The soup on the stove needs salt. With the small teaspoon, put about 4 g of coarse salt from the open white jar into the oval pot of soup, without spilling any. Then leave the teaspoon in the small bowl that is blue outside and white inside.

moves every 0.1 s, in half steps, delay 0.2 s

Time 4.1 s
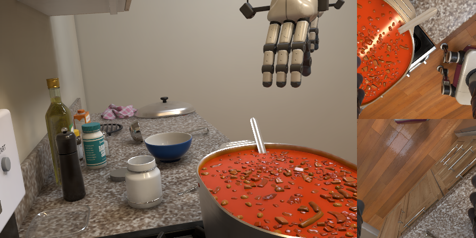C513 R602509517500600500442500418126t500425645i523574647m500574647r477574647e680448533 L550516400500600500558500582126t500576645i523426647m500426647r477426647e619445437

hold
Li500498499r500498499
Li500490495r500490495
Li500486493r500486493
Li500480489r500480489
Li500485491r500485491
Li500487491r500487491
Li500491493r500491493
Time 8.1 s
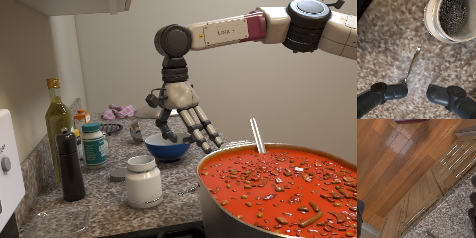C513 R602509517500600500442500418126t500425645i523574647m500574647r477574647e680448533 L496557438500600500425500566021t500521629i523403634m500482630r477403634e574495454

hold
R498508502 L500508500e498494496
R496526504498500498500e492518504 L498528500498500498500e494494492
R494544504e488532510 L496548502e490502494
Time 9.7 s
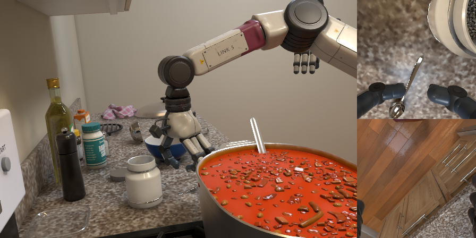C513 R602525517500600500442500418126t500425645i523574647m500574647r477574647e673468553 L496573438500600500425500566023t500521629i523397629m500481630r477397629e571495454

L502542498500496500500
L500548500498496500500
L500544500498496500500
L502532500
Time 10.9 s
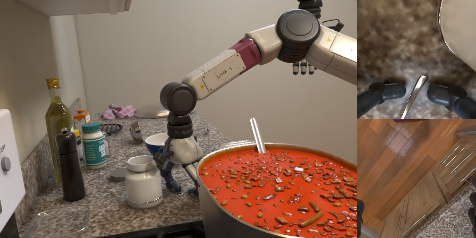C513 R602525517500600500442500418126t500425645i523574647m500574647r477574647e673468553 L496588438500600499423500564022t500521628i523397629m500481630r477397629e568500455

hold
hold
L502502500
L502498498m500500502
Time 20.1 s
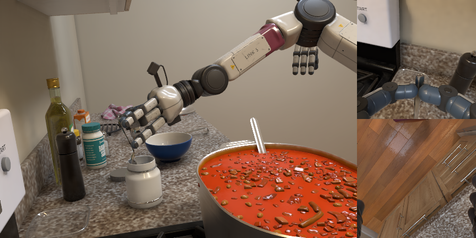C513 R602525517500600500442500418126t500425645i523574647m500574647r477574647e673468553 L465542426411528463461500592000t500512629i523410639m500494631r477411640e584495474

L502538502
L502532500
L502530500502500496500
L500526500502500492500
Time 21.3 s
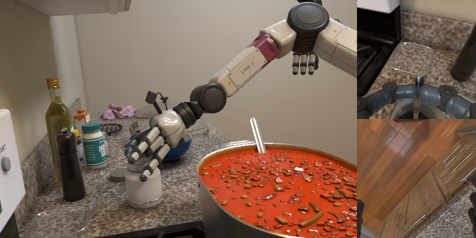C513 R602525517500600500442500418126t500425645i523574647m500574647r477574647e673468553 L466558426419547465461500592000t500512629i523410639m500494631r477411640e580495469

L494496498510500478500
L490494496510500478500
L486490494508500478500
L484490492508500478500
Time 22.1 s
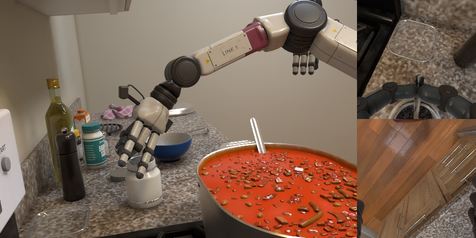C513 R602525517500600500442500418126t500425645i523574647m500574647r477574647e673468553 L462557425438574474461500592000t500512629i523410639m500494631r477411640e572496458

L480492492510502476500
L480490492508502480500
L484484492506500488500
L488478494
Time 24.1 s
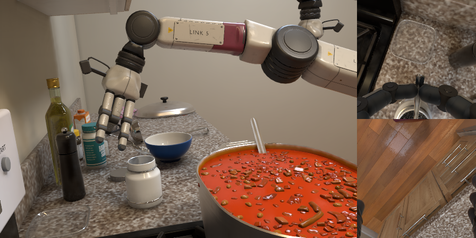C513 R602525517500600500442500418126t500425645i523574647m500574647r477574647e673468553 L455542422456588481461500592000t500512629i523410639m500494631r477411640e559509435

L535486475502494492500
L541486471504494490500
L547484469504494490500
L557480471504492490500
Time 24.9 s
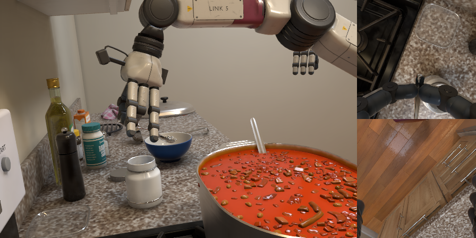C513 R602525517500600500442500418126t500425645i523574647m500574647r477574647e673468553 L474536411467593483452499588000t500512629i523410639m500494631r477411640e571488439

L569472465504486490500
L561472457504484490500
L553470449504484492500
L545472439504484492500
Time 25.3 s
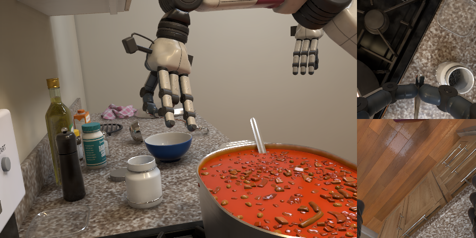C513 R602525517500600500442500418126t500425645i523574647m500574647r477574647e673468553 L489531404474595483444499583000t500512629i523410639m500494631r477411640e580480439

L539474431504484492500e499498474
L531478427504484494500e490506476
L525484424502484496500e486510476
L524490420500486498500e487510472
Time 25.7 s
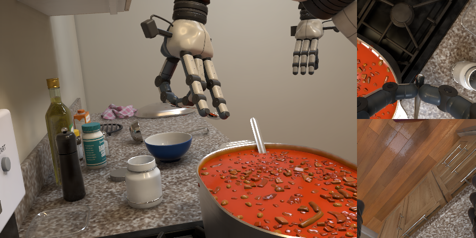C513 R602525517500600500442500418126t500425645i523574647m500574647r477574647e673468553 L498525390480597483434500575000t500512629i523410639m500494631r477411640e580478433

L522496416498486500500e485514474
L520500416498486502500e487512470
L520504418498488502500e491508464
L524510420498488500500e489512468
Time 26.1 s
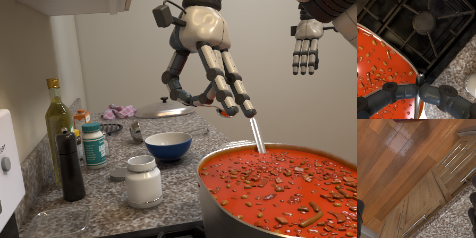C513 R602525517500600500442500418126t500425645i523574647m500574647r477574647e673468553 L503523373483597482426500568000t500512629i523410639m500494631r477411640e577480427

L528516423498486500500e489514474
L525518428496486500500e494510476
L525518434494486502500e490512486
L523510446488486502500e486516508
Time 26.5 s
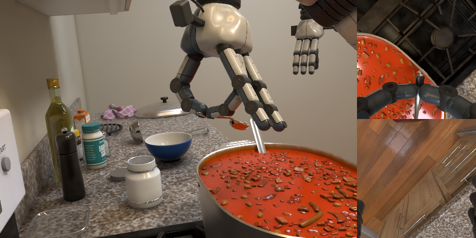C513 R602525517500600500442500418126t500425645i523574647m500574647r477574647e673468553 L508526356484597479420500560000t500512629i523410639m500494631r477411640e575483420

L521500462482488500500e486514524
L514492484474488497500
L512486500470486497500
L510480510468486497500
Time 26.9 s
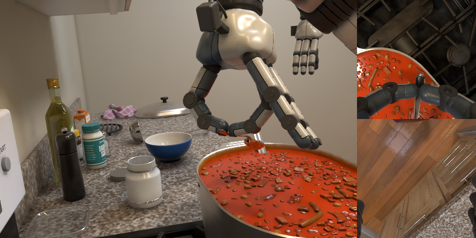C513 R602525517500600500442500418126t500425645i523574647m500574647r477574647e673468552 L513527346486594469415505552000t500512629i523410639m500494631r477411640e573485424

L510478514466486497500
L512480516464484499500
L512482518466482499500
L512482520466482499500
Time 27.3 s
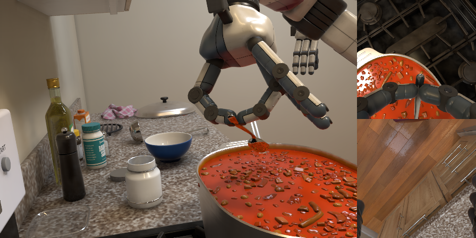C513 R602525517500600500442500418126t500425645i523574647m500574647r477574647e673468552 L515523347491584446410517541000t500512629i523410639m500494631r477411640e570490440

L512482520468480499500
L512484520468480501500
L512486520468478503500
L514488520468478503500
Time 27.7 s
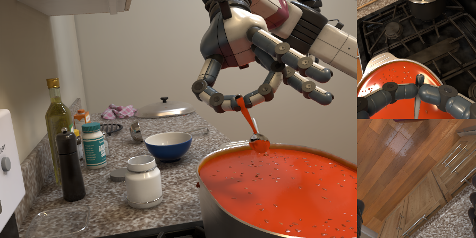C513 R602525517500600500442500418126t500425645i523574647m500574647r477574647e673468552 L518518351500568427406524523000t500512629i523410639m500494631r477411640e568500453

L514490522470478503500
L516490522470478505500
L516490524472476505500
L514492524472476507500
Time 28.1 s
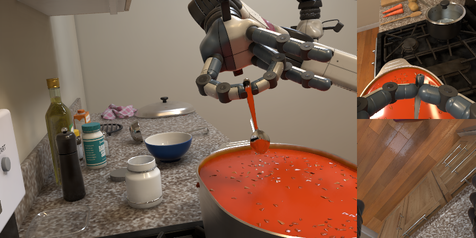C513 R602525517500600500442500418126t500425645i523574647m500574647r477574647e673468552 L521515355510550414403524502000t500512629i523410639m500494631r477411640e565514462

L514494524472476507500
L514498522474476507500
L514498520478478508500
L512498516482482508500
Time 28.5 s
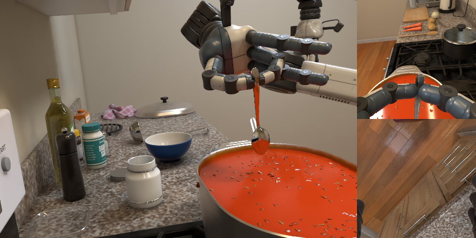C513 R602525517500600500442500418126t500425645i523574647m500574647r477574647e673468552 L525513360523532408403516481000t500512629i523410639m500494631r477411640e563527465

L508500512486488508500
L504500506492492504500
L502500502
hold
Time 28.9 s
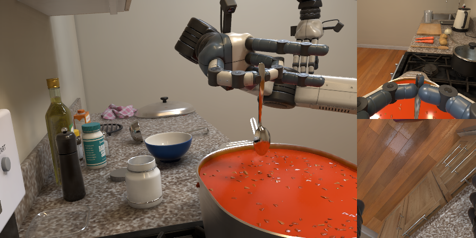C513 R602525517500600500442500418126t500425645i523574647m500574647r477574647e673468552 L527513363532522408405507469000t500512629i523410639m500494631r477411640e562533465

hold
hold
hold
hold
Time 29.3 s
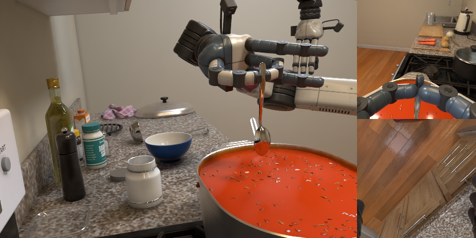C513 R602525517500600500442500418126t500425645i523574647m500574647r477574647e673468552 L527513363533522408406507468000t500512629i523410639m500494631r477411640e562533465

hold
hold
hold
hold
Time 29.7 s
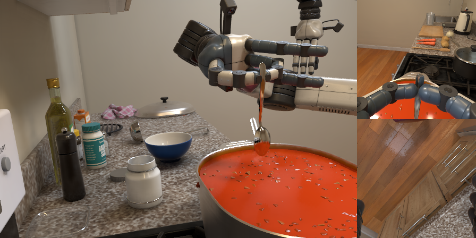C513 R602525517500600500442500418126t500425645i523574647m500574647r477574647e673468552 L527513363533522408406507468000t500512629i523410639m500494631r477411640e562533465

hold
hold
hold
hold
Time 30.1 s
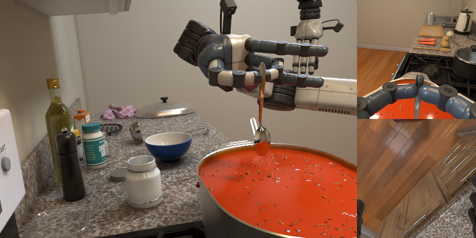C513 R602525517500600500442500418126t500425645i523574647m500574647r477574647e673468552 L527513363533522408406507468000t500512629i523410639m500494631r477411640e562533465

hold
L496494502506506498500
L490488504510514494500
L484482506516520492500
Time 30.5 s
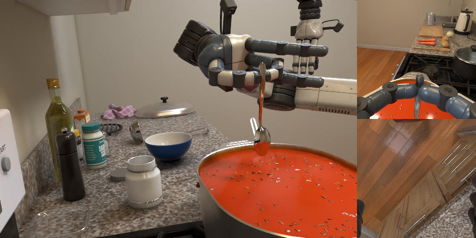C513 R602525517500600500442500418126t500425645i523574647m500574647r477574647e673468553 L527513363533522408406508468000t500512629i523410639m500494631r477411640e562532465

L480480506518524492500
L478478508522528492500
L476480510524530490500
L474480513524530490500
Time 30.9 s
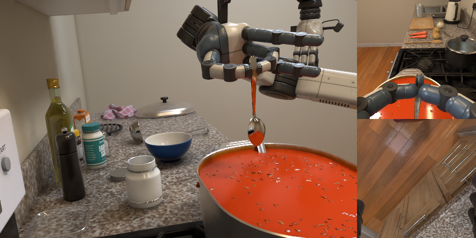C513 R602525517500600500442500418126t500425645i523574647m500574647r477574647e673468552 L523509364520532407403516484000t500512629i523410639m500494631r477411640e565521468

L472484513524530492500e522440496
L470488521524530492500
L467494531524530492500
L465498543524532494500
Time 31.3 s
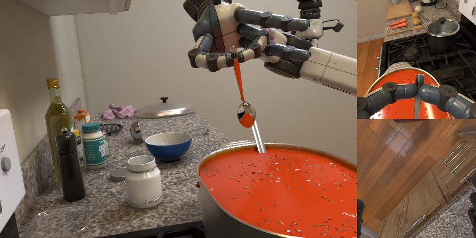C513 R602525517500600500442500418126t500425645i523574647m500574647r477574647e673468552 L517506367503548412403523509000t500512629i523410639m500494631r477411640e570508467

L463502551522534494500
L461506559522534494500
L457510565522534492500
L457512567522534492500
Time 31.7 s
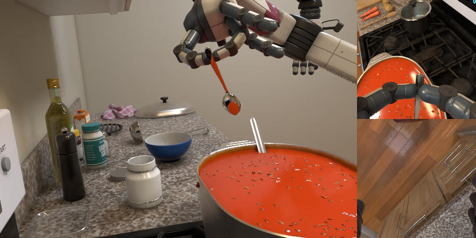C513 R602525517500600500442500418126t500425645i523574647m500574647r477574647e673468552 L509507377486562422410524535000t500512629i523410639m500494631r477411640e576498468

L457514569522532492500
L457516571522532492500
L457520575522534492500e506484490
L456524577522534490500
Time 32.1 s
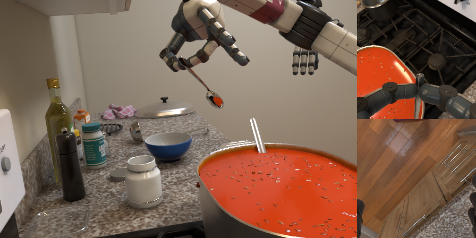C513 R602525517500600500442500418126t500425645i523574647m500574647r477574647e673468552 L499510392474574438423522559000t500512629i523410639m500494631r477411640e580492466

L456524577522532490500
L458524577520532490500
L460524579518534492500
L464524583514534496500
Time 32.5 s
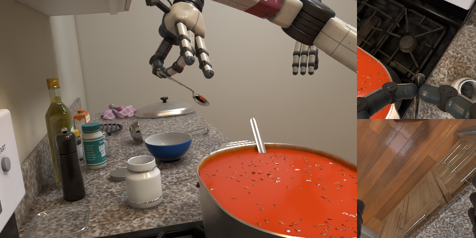C513 R602525517500600500442500418126t500425645i523574647m500574647r477574647e673468553 L490515409466584457441516579000t500512629i523410639m500494631r477411640e579491462

L468524583510536500500t500497499m500506497
L472522585506538504500
L478520584504538508500
L482518584502538508500e521500530
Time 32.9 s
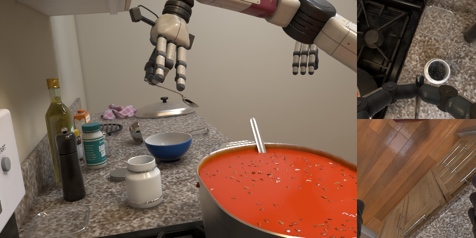C513 R602525517500600500442500418126t500425645i523574647m500574647r477574647e673468552 L483520428460588474464511593000t500512629i523410639m500494631r477411640e580490464

L484518584502538508500e519502528
L486520584504540508500
L488518582504540508500
L490516580504538508500
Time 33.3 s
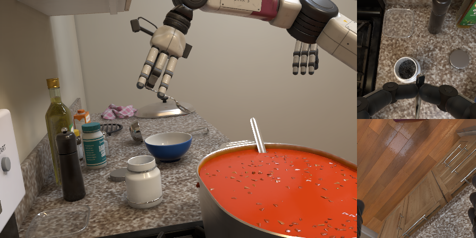C513 R602525517500600500442500418126t500425645i523574647m500574647r477574647e673468552 L479524446450586488491508599000t500512630i523410639m500494631r477411640e585490469

L492518580504538508500
L494518580506538508500
L496516578506540508500
L499514576506540508500e504496500
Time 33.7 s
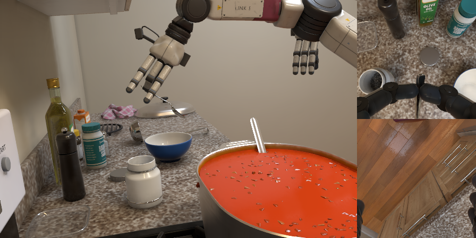C513 R602525517500600500442500418126t500425645i523574647m500574647r477574647e673468553 L477528464444582506519506598000t500512630i523410639m500494631r477411640e588488471

L499516574506538506500
L499518574508538504500
L501516572508540504500
L503516568508540506500
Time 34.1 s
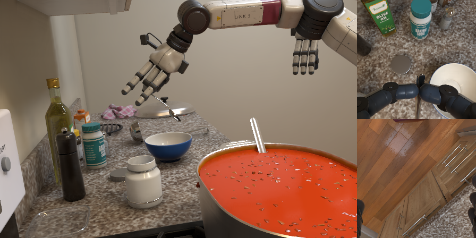C513 R602525517500600500442500418126t500425645i523574647m500574647r477574647e673468552 L476531481444579525546504589000t500512630i523410639m500494631r477411640e588488470

L503518568508536504500
L499526564506532502500t500496497i500498499m500507496r500498498
L495534562502528500500i500499500r500499499
L493544558500522498500m500505497
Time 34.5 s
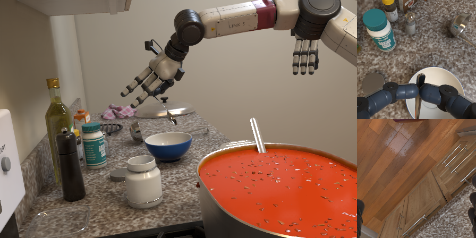C513 R602525517500600500442500418126t500425645i523574647m500574647r477574647e673468553 L477535496451576544568501573000t500512630i523410639m500494631r477411640e584489467

L491550558498514496500t500497497i500499499r500496497
L487552552496510496500
L485552548496506496500i500497498r500493495
L487546538496504496500
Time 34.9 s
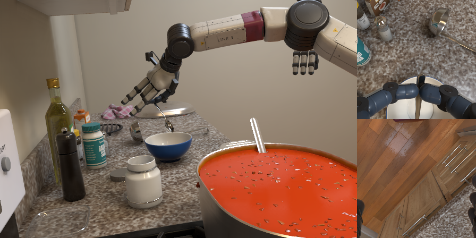C513 R602525517500600500442500418126t500425645i523574647m500574647r477574647e673468553 L476545509460577549578501563000t500513630i523410640m500495631r477414642e577499468

L493534530
L496518516498502500500
hold
hold
